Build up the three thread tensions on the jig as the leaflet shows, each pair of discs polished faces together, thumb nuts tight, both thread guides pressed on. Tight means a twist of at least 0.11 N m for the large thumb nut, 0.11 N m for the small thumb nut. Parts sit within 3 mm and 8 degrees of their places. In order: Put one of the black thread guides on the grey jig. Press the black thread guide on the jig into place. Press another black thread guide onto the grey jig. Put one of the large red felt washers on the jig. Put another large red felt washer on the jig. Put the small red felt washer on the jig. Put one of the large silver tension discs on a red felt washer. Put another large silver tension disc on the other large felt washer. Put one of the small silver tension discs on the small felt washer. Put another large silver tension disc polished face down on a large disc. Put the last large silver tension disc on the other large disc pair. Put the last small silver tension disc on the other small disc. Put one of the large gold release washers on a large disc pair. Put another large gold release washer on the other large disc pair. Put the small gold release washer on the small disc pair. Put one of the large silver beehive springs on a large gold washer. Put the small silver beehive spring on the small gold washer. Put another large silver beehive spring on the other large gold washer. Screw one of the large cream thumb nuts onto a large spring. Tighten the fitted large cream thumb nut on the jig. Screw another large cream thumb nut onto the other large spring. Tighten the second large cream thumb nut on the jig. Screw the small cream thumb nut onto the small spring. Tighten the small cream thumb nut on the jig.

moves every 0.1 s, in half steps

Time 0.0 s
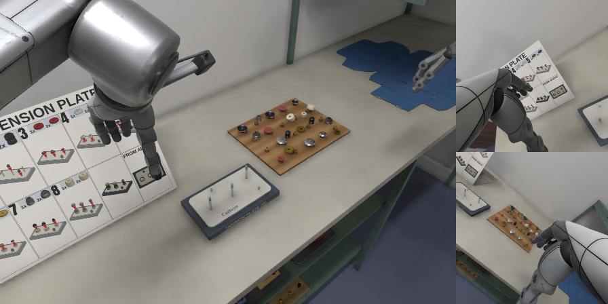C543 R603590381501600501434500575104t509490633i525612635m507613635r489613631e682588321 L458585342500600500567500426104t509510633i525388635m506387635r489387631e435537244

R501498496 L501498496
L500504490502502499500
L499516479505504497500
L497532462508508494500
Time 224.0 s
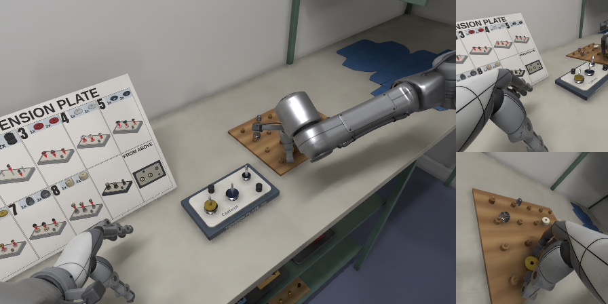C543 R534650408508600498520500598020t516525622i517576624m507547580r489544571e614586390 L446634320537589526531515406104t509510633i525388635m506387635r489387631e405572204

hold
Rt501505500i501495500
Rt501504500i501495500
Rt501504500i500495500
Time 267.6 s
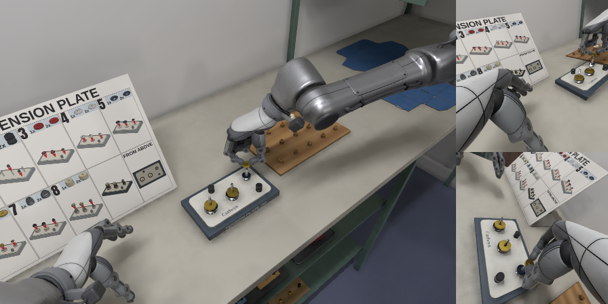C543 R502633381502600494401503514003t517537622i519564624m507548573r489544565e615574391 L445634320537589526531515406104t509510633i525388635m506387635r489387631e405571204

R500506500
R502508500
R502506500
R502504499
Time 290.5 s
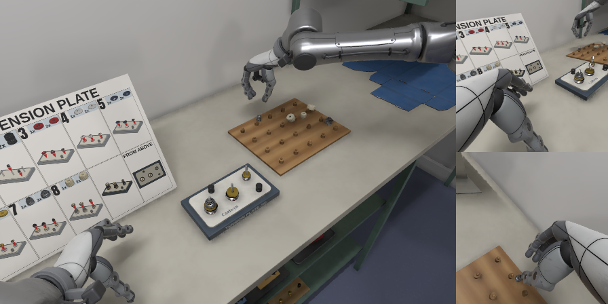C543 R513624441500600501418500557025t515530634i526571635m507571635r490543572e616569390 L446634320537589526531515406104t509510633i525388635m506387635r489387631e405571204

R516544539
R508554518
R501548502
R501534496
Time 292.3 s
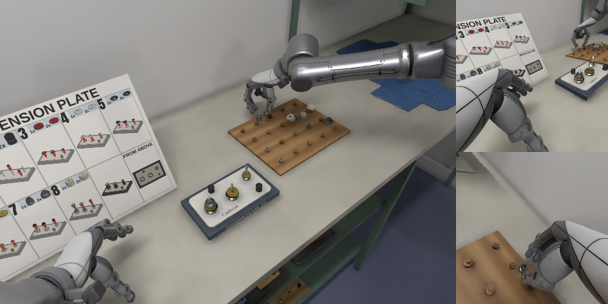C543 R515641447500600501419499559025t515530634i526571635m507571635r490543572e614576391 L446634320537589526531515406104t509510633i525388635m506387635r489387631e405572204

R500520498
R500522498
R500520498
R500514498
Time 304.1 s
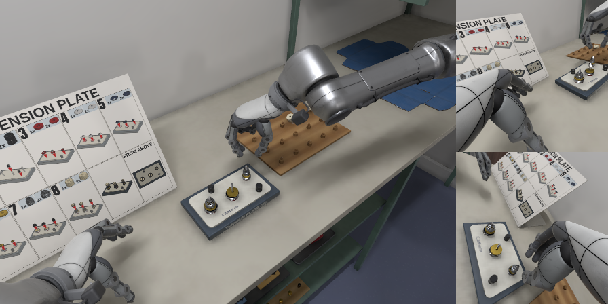C543 R505624383500600501404500527025t515530634i525571636m507571635r490543571e618570390 L445634320538589526531515406104t509510633i525388635m506387635r489387631e405572204

R531488524500528500500t499497501i500503500m500503500
R536496529500530500500
R542500532500532500500t500499500
R543500535500532500500
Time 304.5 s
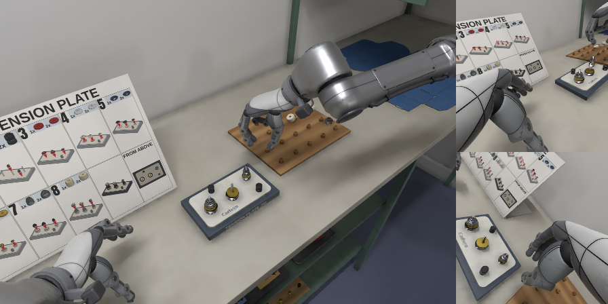C543 R513623390500600501412500548030t515528635i525574636m507574635r490543571e624568388 L446634320538589526531515406104t509510633i525388635m506387635r489387631e405572204

R543500537500534500500
R543500537502532499500
R543500537502532499500
R545500535500532500500
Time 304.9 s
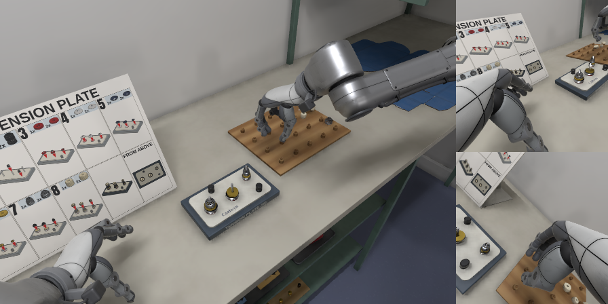C543 R521623398500600501426500567030t515528634i525574636m507574635r490543571e630566385 L446634320537589526531515406104t509510633i525388635m506387635r489387631e405572204

R545498535500534500500
R545498535500534498500e519484490
R541496534500532498500
R541496536502532500500
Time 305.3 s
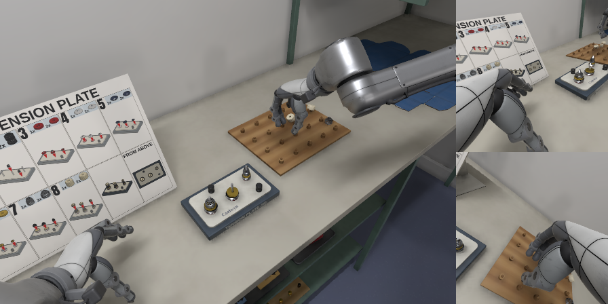C543 R529623405501600500441500581030t515528634i525574636m507574635r490543571e635563382 L446634320537589526531515406104t509510633i525388635m506387635r489387631e405572204

R541498536502532500500
R544500539500532498500
R542498539500532498500
R540496538500534500500
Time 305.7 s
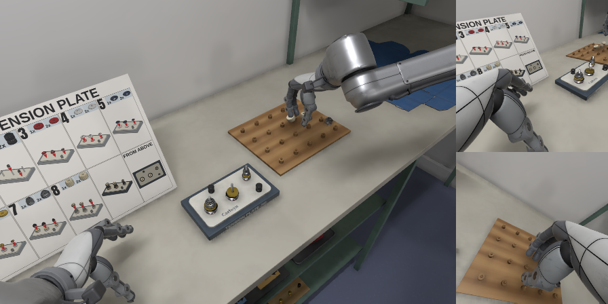C543 R539623414501600500464500593030t515528634i525574636m507574635r490543571e638561380 L446634320537589526531515406104t509510633i525388635m506387635r489387631e405572204

R540496538500534500500
R540496540500532498500
R540498538502532499500
R541498536502532500500
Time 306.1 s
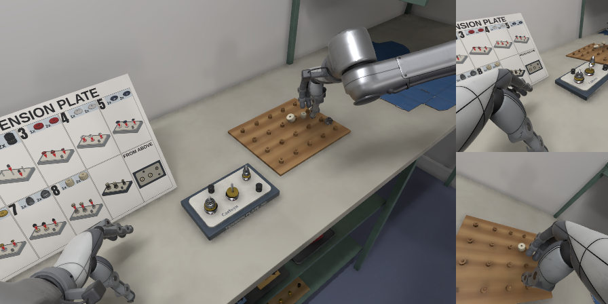C543 R547623422501600500488500599030t515528634i525574636m507574635r490543571e639560379 L446634320537589526531515406104t509510633i525388635m506387635r489387631e405572204

R541498534500532500500
R543498535500532498500
R543498535500534498500
R543498537502534499500
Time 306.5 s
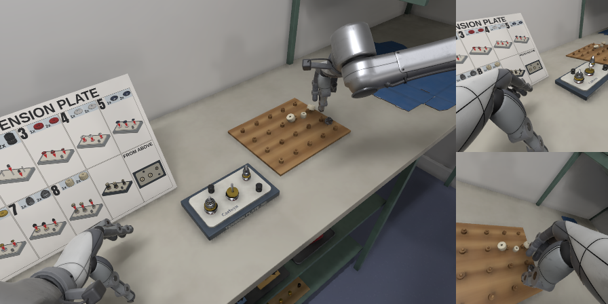C543 R556623430501600500511500599030t515528634i525574636m507574635r490543571e640560378 L446634320537589526531515406104t509510633i525388635m506387635r489387631e405572204

R541498536502532500500e493498504
R541498534500532500500
R536496529500532498500
R531502524500532498500
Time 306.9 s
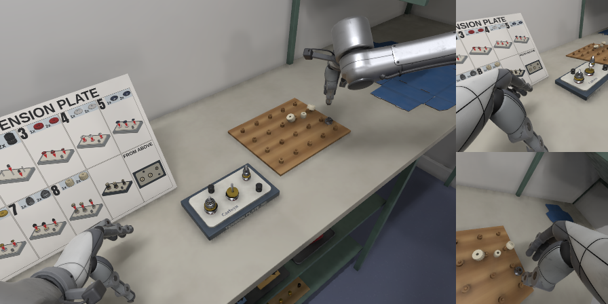C543 R564623437501600500534500594030t515528634i525574636m507574635r490543571e639559379 L446634320537589526531515406104t509510633i525388635m506387635r489387631e405572204

R528512521500526498500
R528526521500518500500
R519542515
R511552507
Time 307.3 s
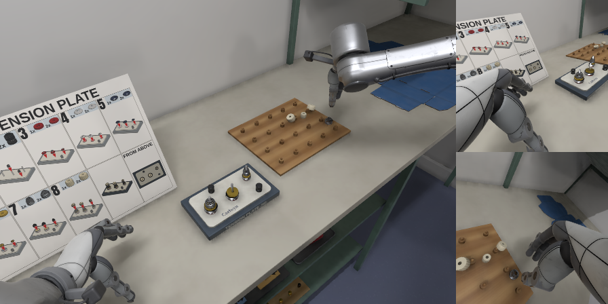C543 R569630441500600499544501590030t515528634i525574636m507574635r490543571e638562380 L446634320537589526531515406104t509510633i525388635m506387635r489387631e405572204

R504548499502500499500
R499534496
R499522498
R500514498
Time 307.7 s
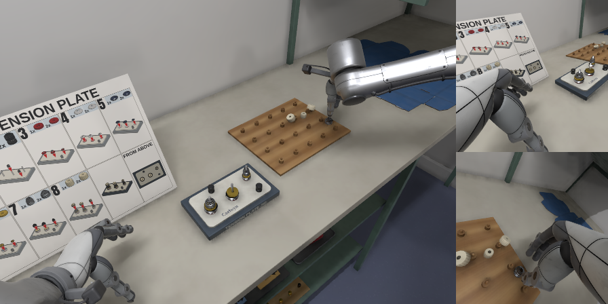C543 R569637441501600500544500590030t515528634i525574636m507574635r490543571e638566380 L446634320537589526531515406104t509510633i525388635m506387635r489387631e405572204

R500510498
R500510498
R500508498
R501506496
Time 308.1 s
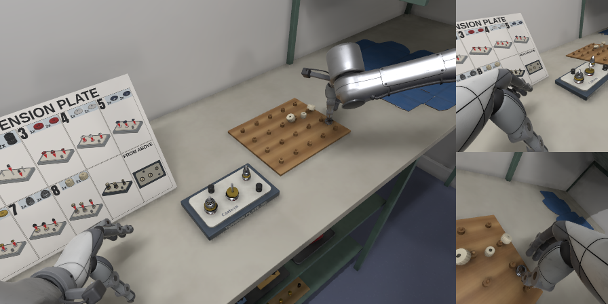C543 R569639441501600500544500590030t515528634i525574636m507574635r490543571e637567381 L446634320537589526531515406104t509510633i525388635m506387635r489387631e405572204

R501502496
hold
hold
R499504498
R499510498
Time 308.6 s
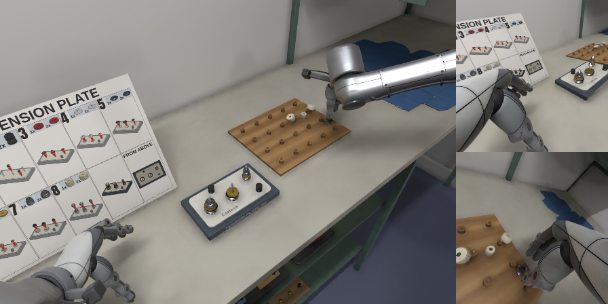C543 R569640441501600500544500590030t515528634i525574636m507574635r490543571e637568381 L446634320537589526531515406104t509510633i525388635m506387635r489387631e405572204

R500518498
R501520496
R499522496
R499518496
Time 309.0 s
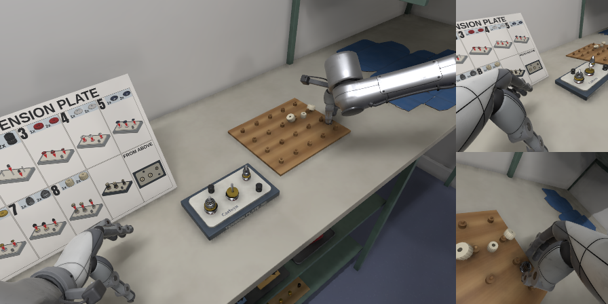C543 R569644441501600500544500590030t515528634i525574636m507574635r490543571e637570381 L446634320537589526531515406104t509510633i525388635m506387635r489387631e405572204

R499514496
R500510498
hold
hold
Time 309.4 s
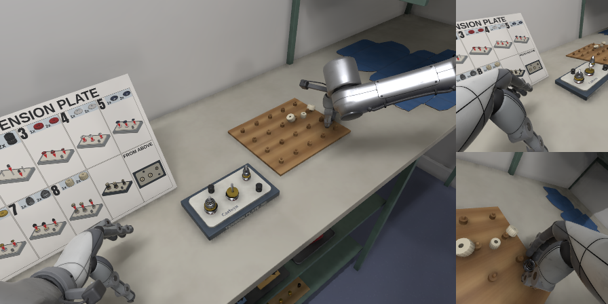C543 R569647441501600500544500590031t515527634i525574636m507574635r490543571e636572381 L446634320537589526531515406104t509510633i525388635m506387635r489387631e405572204

hold
R502498500
R504498501t500503500i500498500m500498500
R504498501t501506500i500494500m500495500
hold
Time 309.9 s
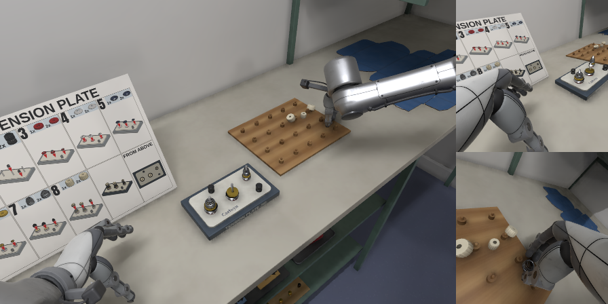C543 R569647441501600500544500590024t515531635i525571636m507571635r490543571e637571381 L446634320537589526531515406104t509510633i525388635m506387635r489387631e405572204

Rt501506500i500494500m500495500
Rt501505500i500494500m500495500
Rt501505500i500494500m500495500
Rt500501500i500499500m500495500
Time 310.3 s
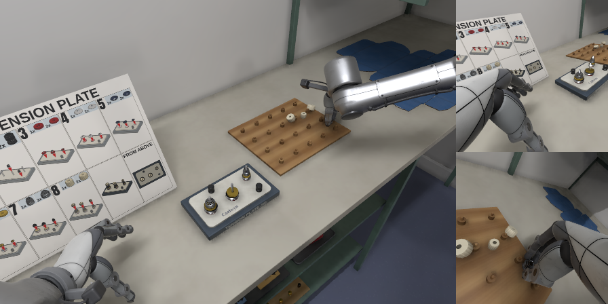C543 R569647441501600500544500590017t516533635i526566636m507566636r490543571e637571381 L446634320537589526531515406104t509510633i525388635m506387635r489387631e405572204

Rt501506498i500497499m500499499
Rt501509497i499496498m499498498r500500497
Rt501508498m499499499
Rt501506499i499497499r500500497
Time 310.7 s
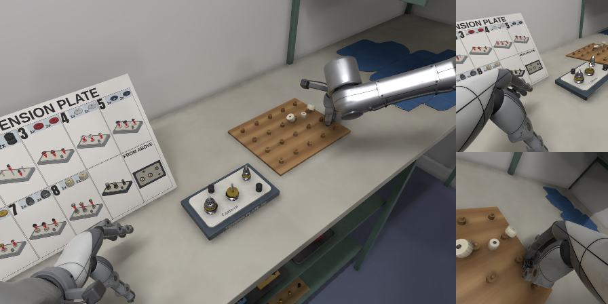C543 R569647441501600500544500590016t516534634i526567636m506566635r490543568e637571381 L446634320537589526531515406104t509510633i525388635m506387635r489387631e405572204

Ri499496499r500501497
hold
Rt500505499
hold
R500498498
R500494498
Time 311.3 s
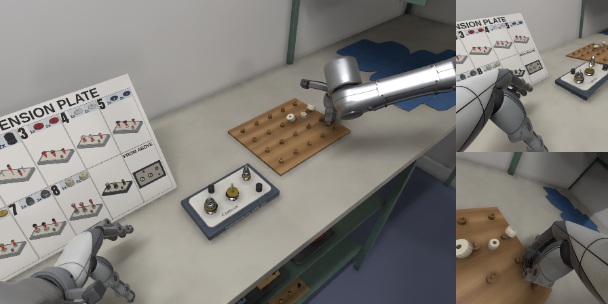C543 R569647441501600500544500590016t516534635i525567636m506566635r490544566e637571381 L446634320537589526531515406104t509510633i525388635m506387635r489387631e405572204

R502490499t500506498r500500499
R500484498t500506498
R501482496t500506498
R501478496t500506499i500495499e496486501
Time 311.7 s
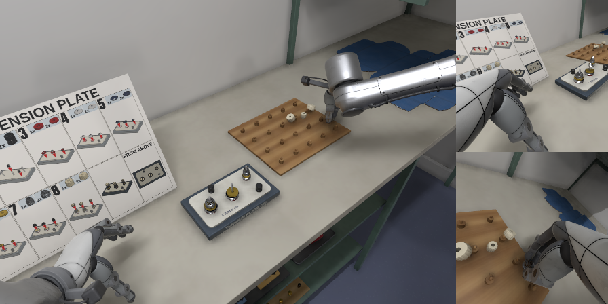C543 R569644441501600500544500590016t516534634i525567636m506566635r490544565e637570381 L446634320537589526531515406104t509510633i525388635m506387635r489387631e405572204

R500478498t500506499
R500484498t500506499m501498499r499501499
Rt500507498
Rt500507498
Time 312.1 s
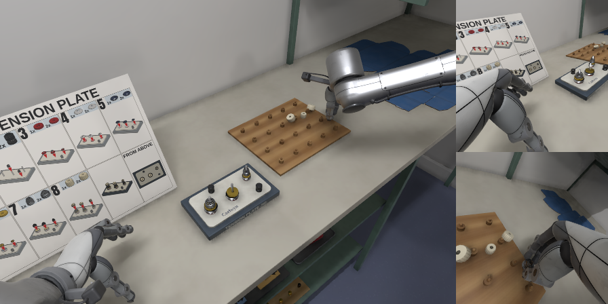C543 R569642441501600500544500590016t516534635i526566636m507566635r489545564e637568381 L446634320537589526531515406104t509510633i525388635m506387635r489387631e405572204

Rt500507498
R500496498t500507498
R500482498t500507498
R500466498t500507498
